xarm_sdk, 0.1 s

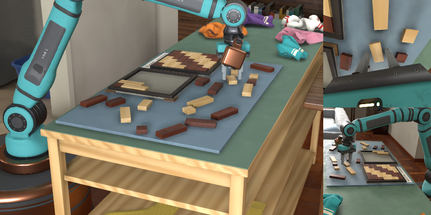R 875 -16 31, 0 0 -100, 98 22 0, 45. Camera 938 -1744 612, -17 91 -38, 98 18 -1
arm.set_servo_cartesian([874.7, -16.0, 31.1, -180.0, -0.1, 102.6])
arm.set_gripper_position(345)

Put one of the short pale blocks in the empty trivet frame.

arm.set_servo_cartesian([874.4, -15.3, 31.7, -180.0, -0.1, 102.6])
arm.set_gripper_position(36)
